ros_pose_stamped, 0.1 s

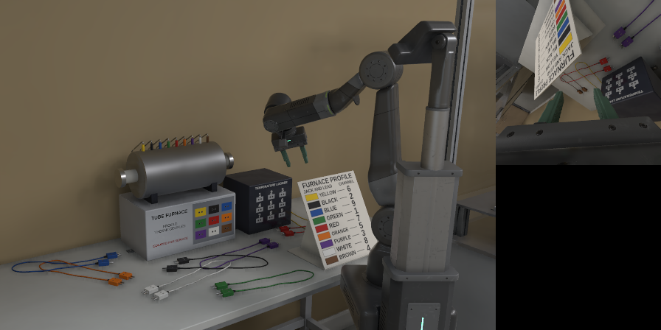R 391 252 328, 36 -33 -87, 19 94 -28, 50. Base. Camera -1393 466 781, 97 -3 -25, -2 -100 1
pose: {position: {x: 0.3912, y: 0.2523, z: 0.3277}, orientation: {x: 0.067, y: 0.965, z: -0.159, w: 0.198}}
gripper: {position: 0.0503}
base: {forward: 0.0000, left: 0.0000, turn_left: 0.000}

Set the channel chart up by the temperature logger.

pose: {position: {x: 0.4048, y: 0.2200, z: 0.3172}, orientation: {x: 0.200, y: 0.946, z: -0.220, w: 0.132}}
base: {forward: 0.0000, left: -0.0001, turn_left: 0.000}
